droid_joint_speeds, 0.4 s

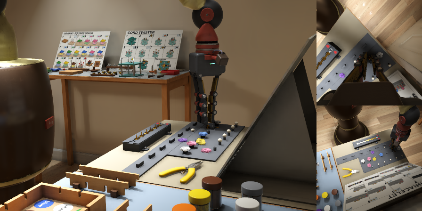R joints 3 36 31 75 0 38 -122, 676 -34 37, 0 0 -100, 88 48 0, 15. Torso joints 255. Camera 636 -1063 287, -9 97 -21, 100 9 -2

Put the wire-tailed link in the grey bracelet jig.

[0.00, 0.04, 0.01, -0.02, 0.00, -0.02, 0.03, 0.89, 0.000]
